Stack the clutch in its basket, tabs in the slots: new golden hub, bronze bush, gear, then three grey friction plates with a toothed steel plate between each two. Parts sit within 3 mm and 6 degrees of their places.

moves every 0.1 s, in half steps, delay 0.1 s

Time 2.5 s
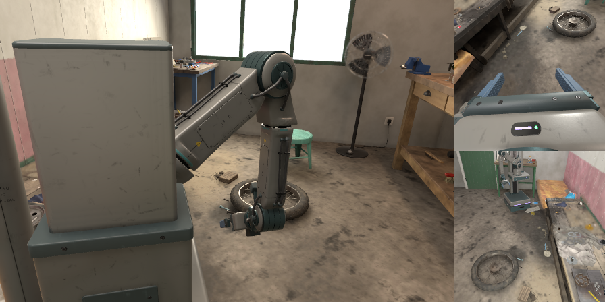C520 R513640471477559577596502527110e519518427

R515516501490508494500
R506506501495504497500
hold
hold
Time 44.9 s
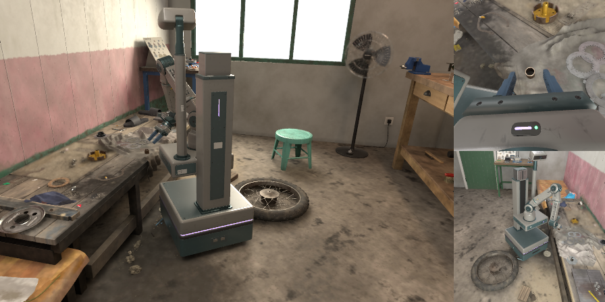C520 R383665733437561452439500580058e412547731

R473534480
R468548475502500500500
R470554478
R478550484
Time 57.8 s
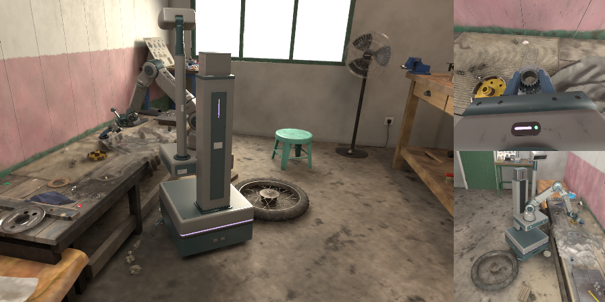C520 R307655732416554498498500600039e398550710

R542504398500484500500
R542508406500484500500
R540514413500484500500
R528522434500488500500
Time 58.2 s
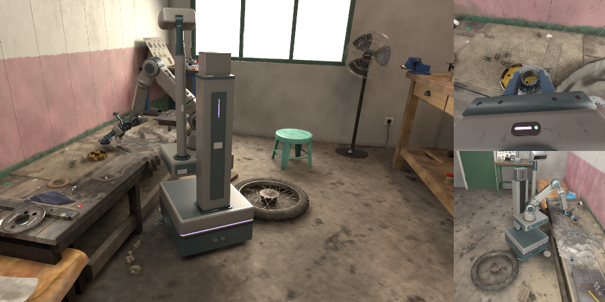C520 R316656711417554488486500599039e400546702

R518526461500494500500
R508518482500496500500
hold
hold
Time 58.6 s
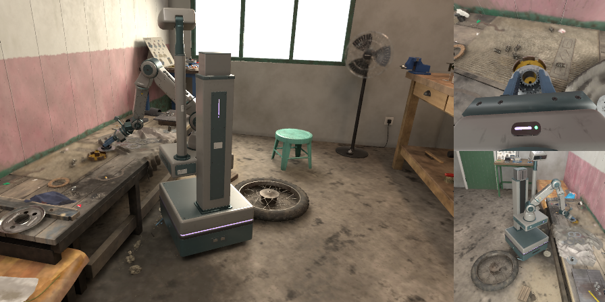C520 R320661704417554485481499598039e398548698

hold
R479500497
R455500492
R440502489
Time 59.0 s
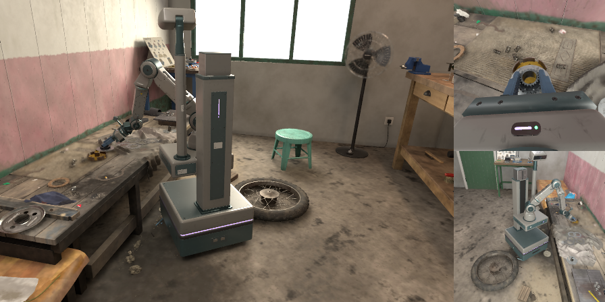C520 R317661703417554484481500598039e398548698

R441502491
R457514493
R481524496
R496520499
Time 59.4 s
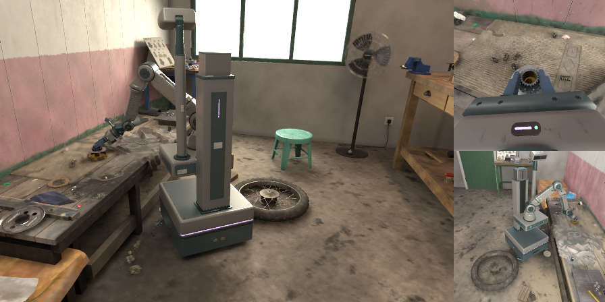C520 R306663701418554484481500598039e393553697

hold
hold
hold
R498498498502500491500
R495498497505500485500
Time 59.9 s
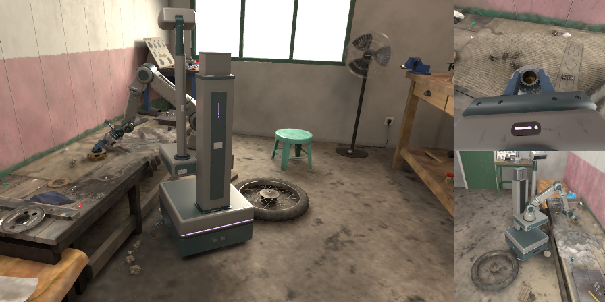C520 R306665701417554484481500598039e392555697

R493498497504500481500
R496502499502500483500
R498500502502500489500
R500500500
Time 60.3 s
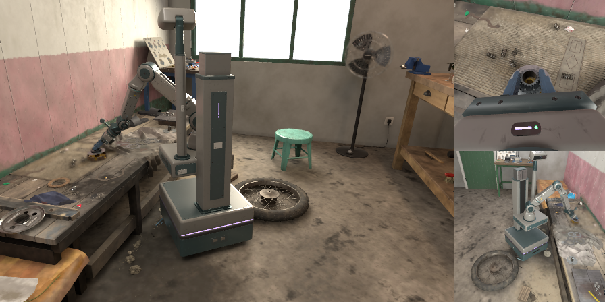C520 R305666701425565486481499598039e393553698

hold
R504500499
R504498501
R504498501500500502500
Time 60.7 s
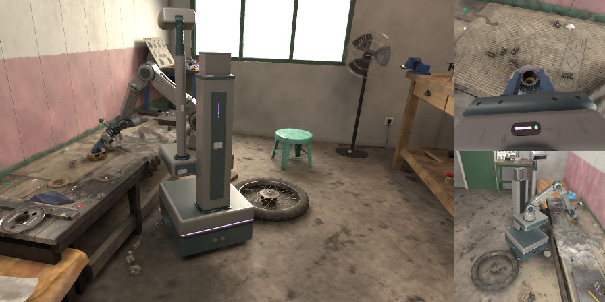C520 R305666701426566486481499598039e394553698

R504498501499500506500
R504498501498500511500
R504500501497500513500
R504500501497500513500
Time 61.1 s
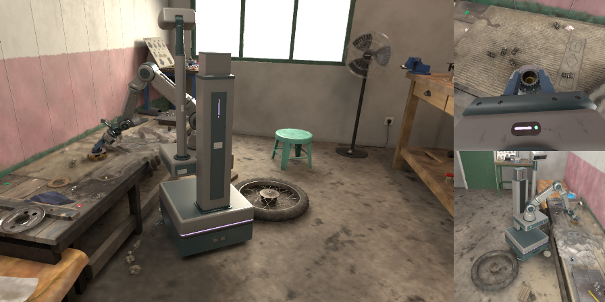C520 R305666701423563486481499598039e393553698

R502502502499500513500
R500504502500500510500
R500508500
R502512500
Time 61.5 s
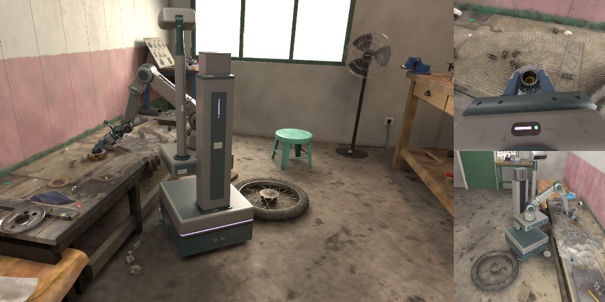C520 R306666701418555485481499598039e391555697

R500516500
R500500500500500500500
hold
hold
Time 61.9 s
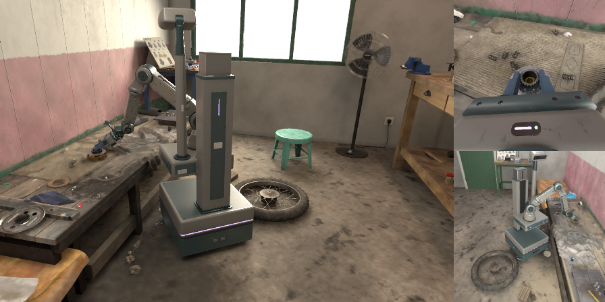C520 R306666701417554484481499598039e391556697

hold
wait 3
R502500502
hold
R502504502500502498500
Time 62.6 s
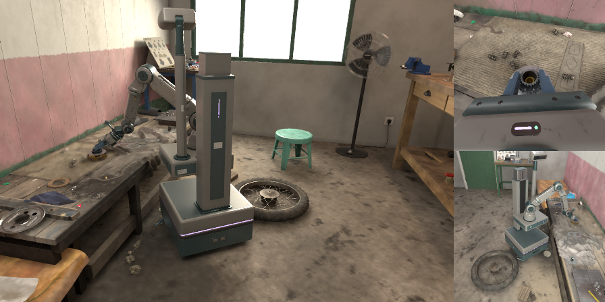C520 R306666701417554484481499598039e391556697

R502508502
R502510500
R502512500
R500512500
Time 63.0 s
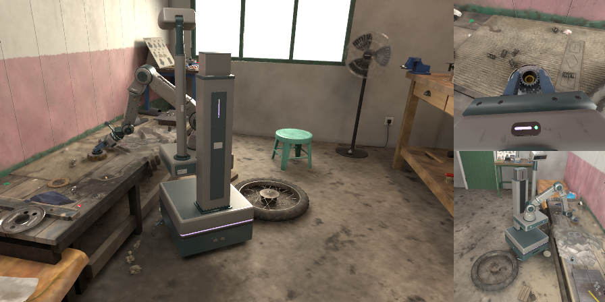C520 R306668701418555485482500598039e390557697

R500512500
R500510500
R502514500
R502516500
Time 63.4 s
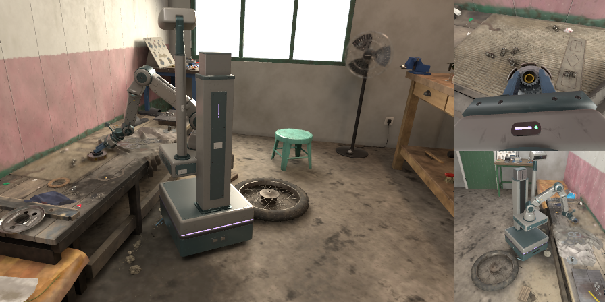C520 R306670701417554485482500598039e389558697

R500500500500500500500
R500500500502500498500
hold
hold
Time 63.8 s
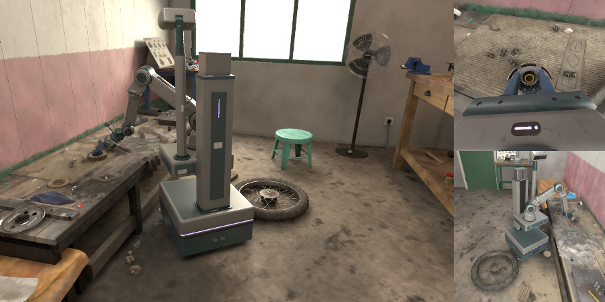C520 R306670701417554485482500598039e389558697

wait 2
R502500500
R502500502497498507500
R504500501495498513500
R502504502496500511500
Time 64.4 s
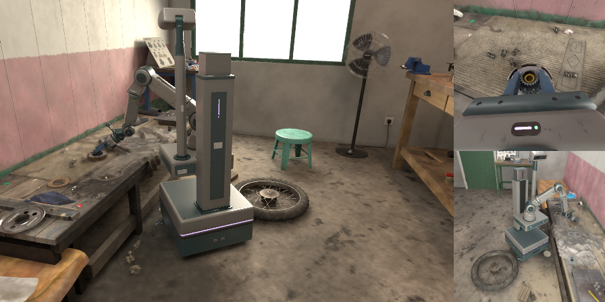C520 R306669701416551483481500598039e389559697

R502510500499500504500
R502516500
R502518500
R500500500500500500500
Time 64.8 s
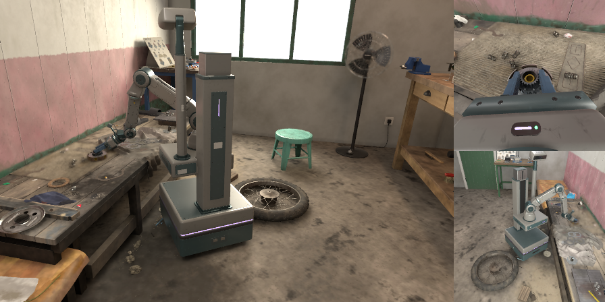C520 R306669701413546483481500598039e387561698

R502500502500500498500
hold
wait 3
R502498500
R502494500
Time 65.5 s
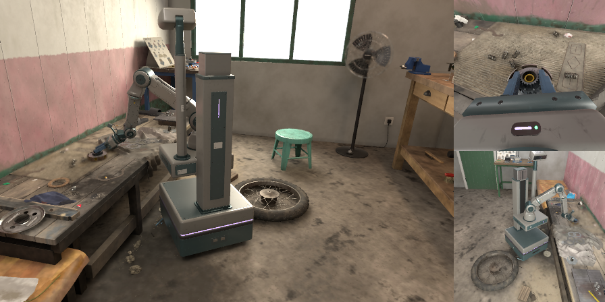C520 R306669701413547483481501598039e387561698

R502492500501500504500
R502490500499502506500
R502492500499502506500
hold
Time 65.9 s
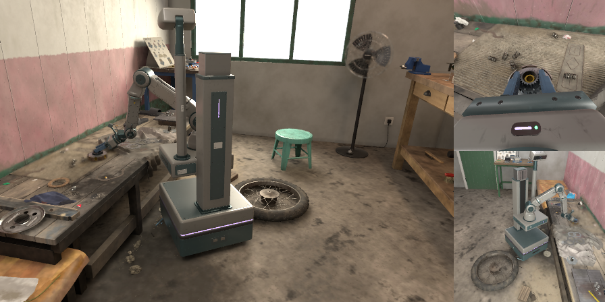C520 R306669701412545484482500598039e387561698

R500496500
R500496500500500502500
hold
hold
R500498498
